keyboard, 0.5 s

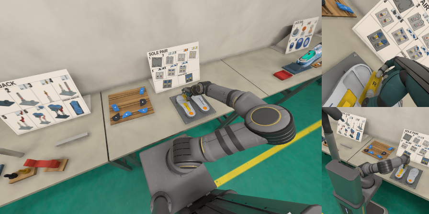R 173 582 500, -1 100 1, -37 -1 93, 20, tips 14 17 91, 14 60 92, 6 38 53. Base. Head -23 54. Camera 643, 0 81 58, 100 0 0

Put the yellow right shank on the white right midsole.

> d88 f7 s11 x15
